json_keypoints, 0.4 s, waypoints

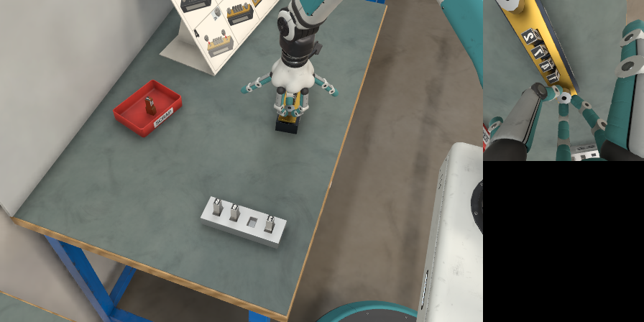R 485 -371 923, 0 0 -100, -31 95 0, 21, tips 0 -16 148, 112 -36 130, 13 16 148, -11 16 149, -113 -37 129. Base. Camera 305 443 1783, 21 -57 -80, -94 -35 0
{"arm": {"points": [485.2, -370.8, 1043.3, 491.5, -390.9, 923.4, 478.8, -351.7, 923.2], "thumb": [0.0, -16.2, 147.7], "index": [112.2, -36.2, 129.6], "middle": [12.6, 15.9, 148.4], "ring": [-11.2, 15.8, 148.8], "little": [-113.0, -37.0, 128.9]}, "base": [0.0, 0.0, 0.000]}

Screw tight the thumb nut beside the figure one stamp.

{"arm": {"points": [484.4, -369.1, 1042.0, 477.8, -380.9, 922.1, 490.1, -357.9, 922.0], "thumb": [0.0, -5.5, 142.1], "index": [112.2, -36.2, 129.5], "middle": [10.5, 13.6, 147.1], "ring": [-10.2, 12.7, 147.8], "little": [-113.2, -37.1, 128.8]}}
